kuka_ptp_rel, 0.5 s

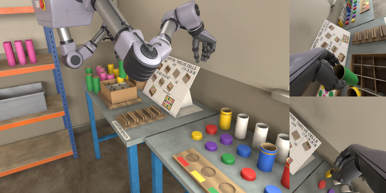R joints -6 49 132 34 -79 32, 438 -380 1133, 1 1 -100, 100 -1 1, 21, tips 15 29 124, 22 65 125, 5 65 125, -11 40 66, -27 37 60. L joints -1 -6 128 17 -106 -54, 388 201 1033, 3 17 -99, -53 84 13, 44, tips 15 -17 125, 23 -76 125, 5 -75 125, -12 -43 56, -28 -40 51. Torso joints 618. Base. Camera -318 -987 1374, 54 74 -40, 80 -60 -4

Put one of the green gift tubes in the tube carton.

R: GRIP(20.7)
L: PTP_REL {A1 -2.38, A2 -1.26, A3 -4.07, A4 -3.68, A5 6.44, A6 -4.23}
L: GRIP(29.4)
